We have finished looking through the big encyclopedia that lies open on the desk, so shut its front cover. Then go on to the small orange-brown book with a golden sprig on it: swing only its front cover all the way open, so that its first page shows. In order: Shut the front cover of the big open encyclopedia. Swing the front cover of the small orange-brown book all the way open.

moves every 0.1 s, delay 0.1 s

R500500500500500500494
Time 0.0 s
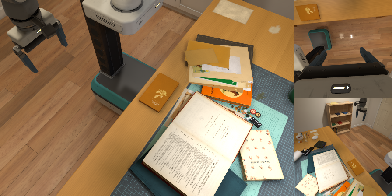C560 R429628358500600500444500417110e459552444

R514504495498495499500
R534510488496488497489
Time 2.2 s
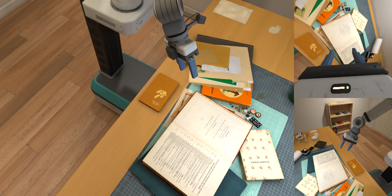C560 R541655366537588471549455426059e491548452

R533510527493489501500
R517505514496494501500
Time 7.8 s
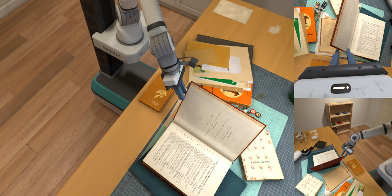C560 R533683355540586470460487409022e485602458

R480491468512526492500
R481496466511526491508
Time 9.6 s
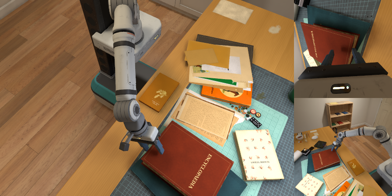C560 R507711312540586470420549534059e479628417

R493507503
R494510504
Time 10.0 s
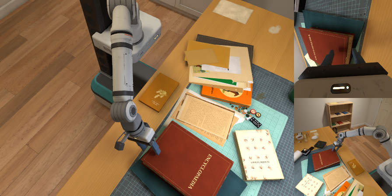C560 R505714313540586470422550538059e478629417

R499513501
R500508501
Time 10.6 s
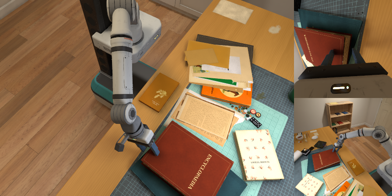C560 R504718313540587470422549538059e478630416

R497486515501500501500
R494474532502501502495
R494472547502502502500
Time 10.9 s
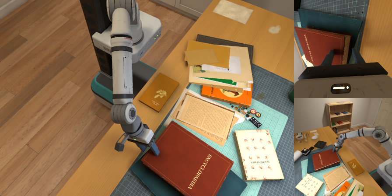C560 R504716316539587471422548539059e477624421

R496483551503502502489
R498493554504502503500
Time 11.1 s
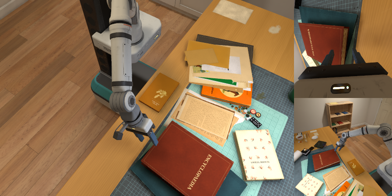C560 R502710326538588471422547541055e477617429

R498495556504502503492
R499499557504501502500
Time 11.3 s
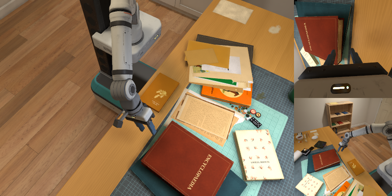C560 R502709337535589472421544543044e478611437

R499502555504501502494
R499504556504501502500
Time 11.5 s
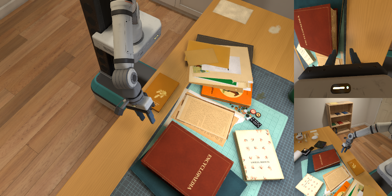C560 R502709348534590474421543544038e478607445

R500505555504502502494
R500507556504502502500
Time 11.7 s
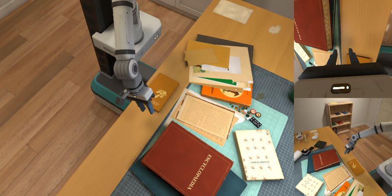C560 R502710359533591476421540546032e478604453

R501510555504501503500
R501512554504501503500
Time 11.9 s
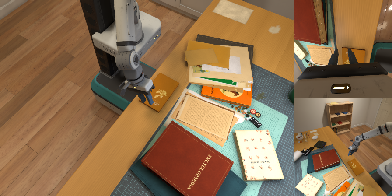C560 R502711370531592477421538548031e478601460

R500514552504502502500
R500516546503502502500
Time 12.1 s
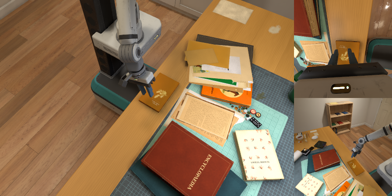C560 R502714383529594480421535551031e478599466

R500517539503501502503
R501517528503501502500
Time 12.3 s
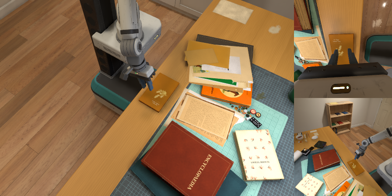C560 R502717390527594480421534552031e478598470

R500516520
R500515513502500501494
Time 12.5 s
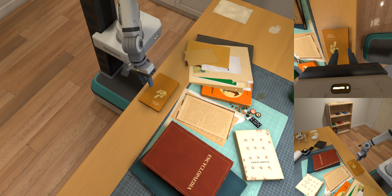C560 R502720395526595482421532553034e478598470

R500513508501500500500
hold
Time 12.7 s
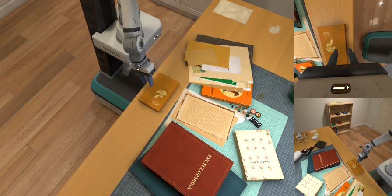C560 R502724398526595483421531553028e478598469

R500503501
hold
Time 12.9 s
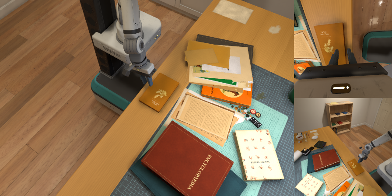C560 R502724398526595483421531553028e478599469

R500500500
hold
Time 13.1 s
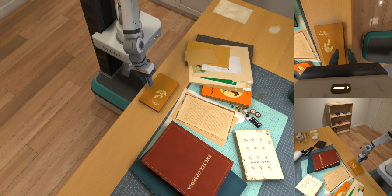C560 R502725398526595483421531553028e478599469

hold
R501501500
R502503500
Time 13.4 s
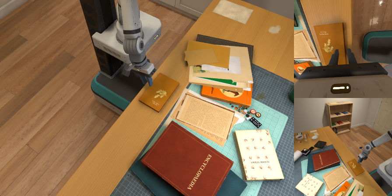C560 R502725398526595483421531553028e478599469

R503504501
R503504501
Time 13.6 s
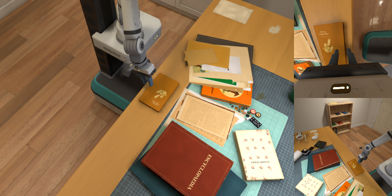C560 R503725398526595483421531553028e479599468

R504504501
R504505501
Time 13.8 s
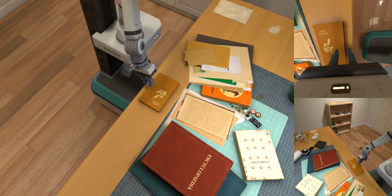C560 R503726398526595483421531553028e479599467

R504505501
R503504501
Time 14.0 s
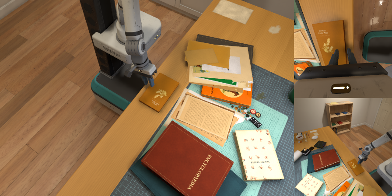C560 R504727399526595483421531553028e479599466

R503504501500501500500
R503504501
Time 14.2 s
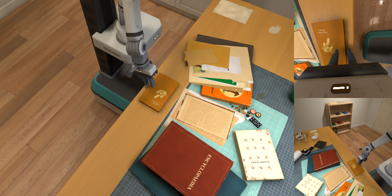C560 R505728399526595483421531553028e480599466

R502505500
R501506500
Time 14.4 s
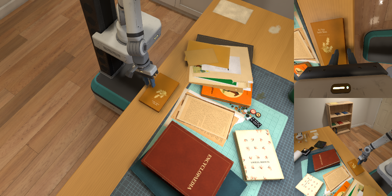C560 R505729399526595483422531554028e480600465

R500506500
R500505500
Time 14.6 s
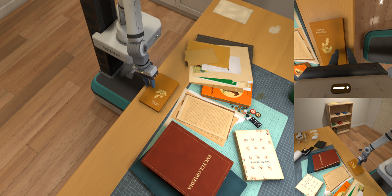C560 R505730399526595483422531554028e480600464

R500504500
R500503500
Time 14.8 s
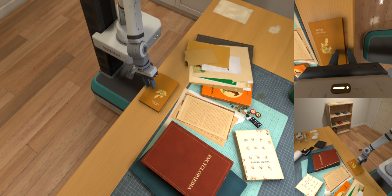C560 R505731399526595483422531554028e480600463

R500503500
R500502500
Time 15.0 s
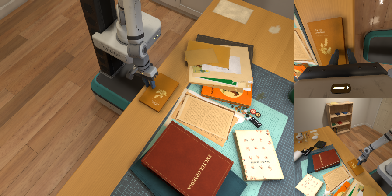C560 R505732399526595483422531554028e480600462

R500500500
hold
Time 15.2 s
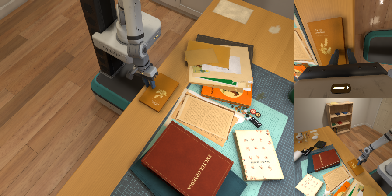C560 R505732399526595483422531554028e480600462

hold
hold
hold
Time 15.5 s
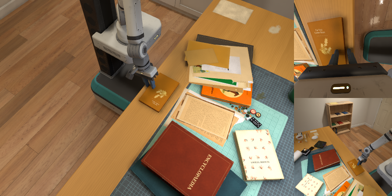C560 R505732399526595483422531554028e480600463

hold
R502499499
R503499498
R504499497
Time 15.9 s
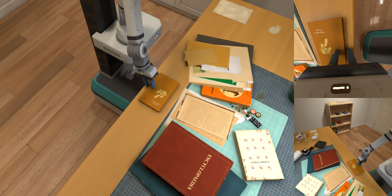C560 R506731399526595483422531554028e481600462

R504499497
R504498498
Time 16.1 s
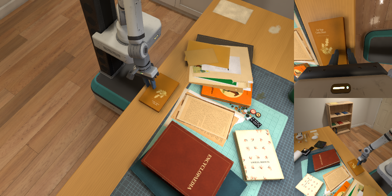C560 R506731398526595483422531554028e481600462

R503496499
R502493499
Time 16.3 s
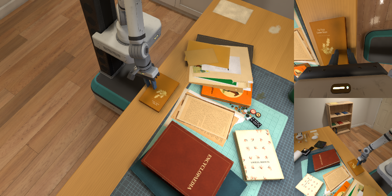C560 R507731398526595483422531554028e481600462

R501490498
R502485498
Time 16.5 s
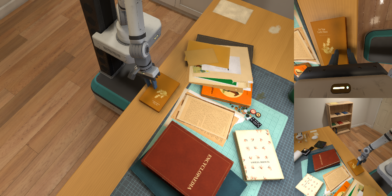C560 R507729397526595483422531554028e481600464

R504480497
R508472495
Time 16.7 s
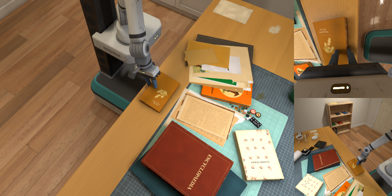C560 R508726397526595483422531554028e480599467

R512466491500500501503
R517464488
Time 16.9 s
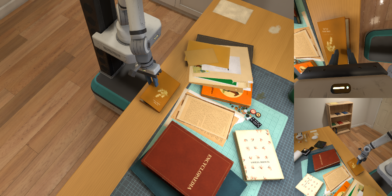C560 R510720396526595483422531554028e480598471

R522467485501500501492
R527475482504499506500
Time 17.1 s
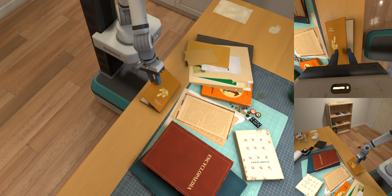C560 R513713393525595483421530554031e480598473

R529483480508500512482
R530492479511500515500
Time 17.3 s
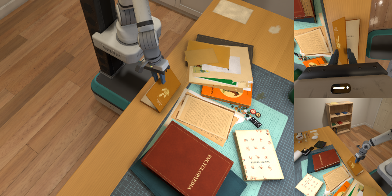C560 R519708390520597486420524554019e483599469

R529496479511500516503
R529500480511500516500
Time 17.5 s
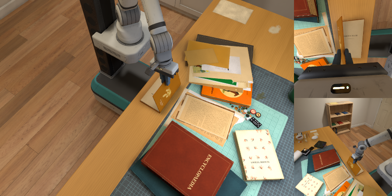C560 R525707386509599494418511556013e489602460

R531504479510500515517
R531509479510500514500
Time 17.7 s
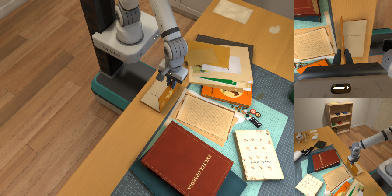C560 R530707382497600501417497556021e496606452

R530513479510500514518
R527520482510500515500
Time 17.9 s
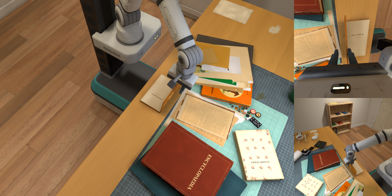C560 R537709377488599508418485556034e503613443

R521527486509500514505
R514532491506500509500
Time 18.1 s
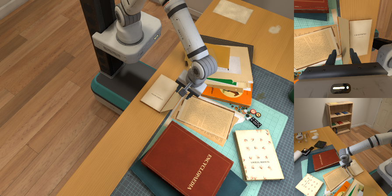C560 R542713374477596515421473554044e511621435

R508532495503500504500
R503528497
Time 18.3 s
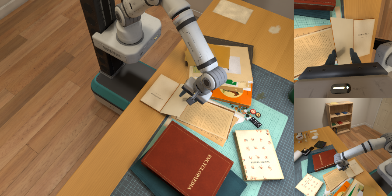C560 R545720372472594519422466553044e515626431

R501522499
R501515499
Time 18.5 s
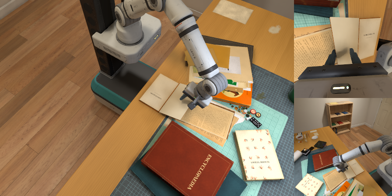C560 R545725372471594519422465553044e516628429

R502510499
R504506497
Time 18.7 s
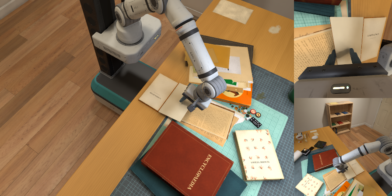C560 R545728371471594519422466553044e517629428

R506502496
R507499495
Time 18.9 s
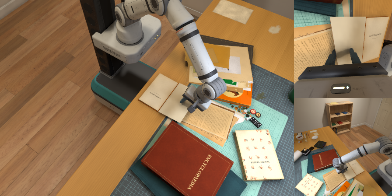C560 R546729371471594519422466553044e517631428

R506499496
R504500498
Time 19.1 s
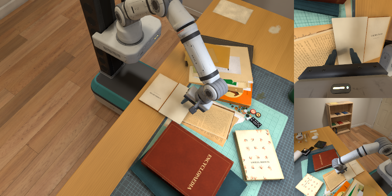C560 R548729370472594519422466553044e518631427

R502500499
hold
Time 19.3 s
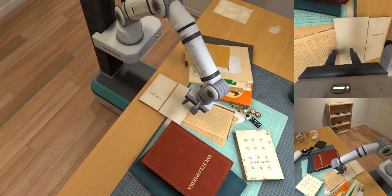C560 R548729370472594519422466553044e518632427

hold
R503481498497500496513
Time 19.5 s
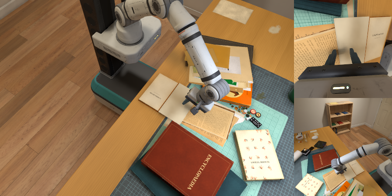C560 R548729369472594519422466553044e518632427

R505462496494500492532
R504448497493500490500
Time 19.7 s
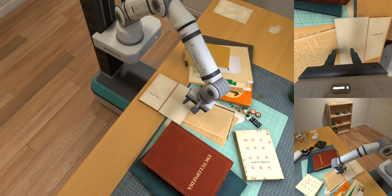C560 R550719369478597514420474554059e516628430

R502450499494500491535
R500451500495500493500
